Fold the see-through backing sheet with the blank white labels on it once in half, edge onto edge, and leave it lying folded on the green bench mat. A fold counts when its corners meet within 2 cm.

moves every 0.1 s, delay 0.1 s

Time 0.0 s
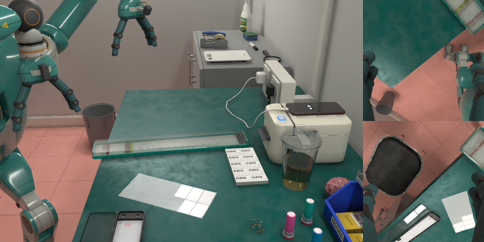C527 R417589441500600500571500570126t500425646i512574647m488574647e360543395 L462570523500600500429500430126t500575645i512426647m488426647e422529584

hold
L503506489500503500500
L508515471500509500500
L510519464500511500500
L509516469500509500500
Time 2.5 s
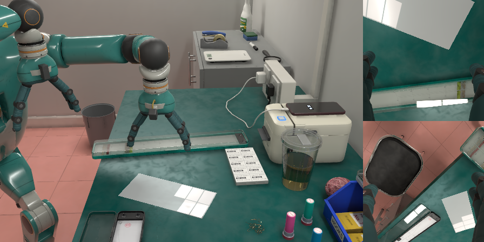C527 R417589441500600500571500570126t500425646i512574647m488574647e360543395 L484617439499600500402499519126t500575645i512426647m488426647e464571512

L509522468500513499500
L508521469499513499500
L507521472499513499500
L506519477500512499500
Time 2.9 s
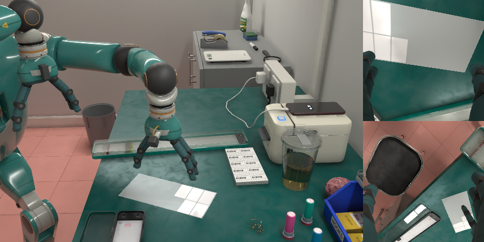C527 R417589441500600500571500570126t500425646i512574647m488574647e360543395 L487626426500600500408500538126t500575645i512426647m488426647e460574496

L504511487500507500500
L501503496
hold
hold
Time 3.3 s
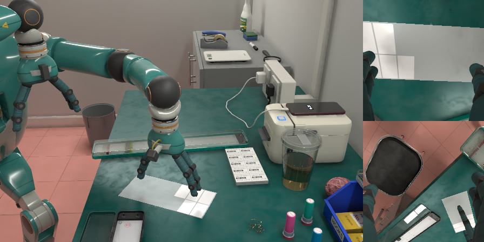C527 R417589441500600500571500570126t500425646i512574647m488574647e360543395 L488628424500600500409499542126t500575645i512426647m488426647e458575492

L499502500
L497509500
L496516500
L497516501
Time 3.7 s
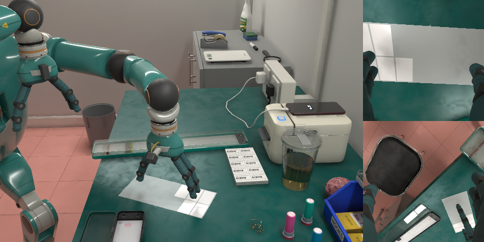C527 R417589441500600500571500570126t500425646i512574647m488574647e360543395 L487632424500600500409500542126t500575645i512426647m488426647e458577493

L499512500
L500508500
L499505500
L499505500
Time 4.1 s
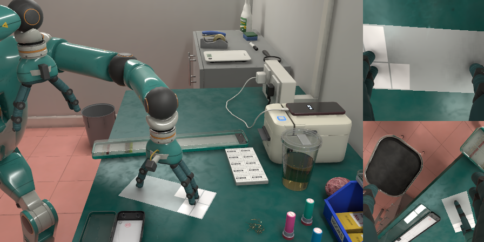C527 R417589441500600500571500570126t500425646i512574647m488574647e360543395 L486635424500600500409500542126t500575645i512426646m488426646e458579493

hold
hold
L500504500
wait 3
Lt500495500i500506500m500506500
Lt500488500i500512500m500512500
Lt500487500i500513500m500513500
L499503501t500488501i500514501m500514501
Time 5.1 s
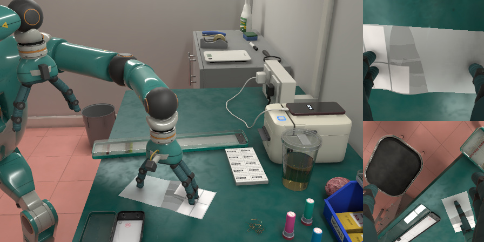C527 R417589441500600500571500570126t500425646i512574647m488574647e360543395 L486635424500600500409500542118t500568645i512433646m488433646e458579493

Lt500490501i500514501m500514501
Lt500492501i500507501m500507501
Lt500492501i500507501m500507501
Lt500492500i500507500m500506500
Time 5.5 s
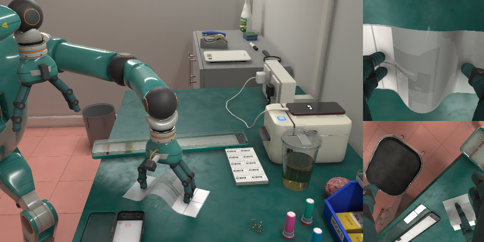C527 R417589441500600500571500570126t500425646i512574647m488574647e360543395 L486635424500600500409500542104t500561645i512440646m488441646e458579493

L500503501t500497501i500508501m500508501
Lt500490502i500514501m500514501
Lt500484501i500518501m500518501
Lt500484501
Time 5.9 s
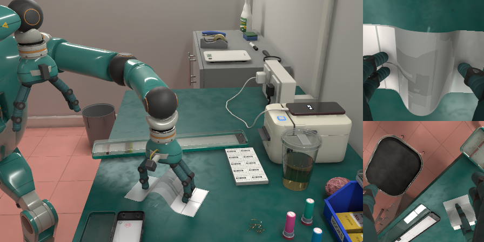C527 R417589441500600500571500570126t500425646i512574647m488574647e360543395 L486634424500600500409500542091t500556647i512448646m488448647e458578493

Lt500485500i500513500m500513500
Lt500492499
Lt500496499
hold
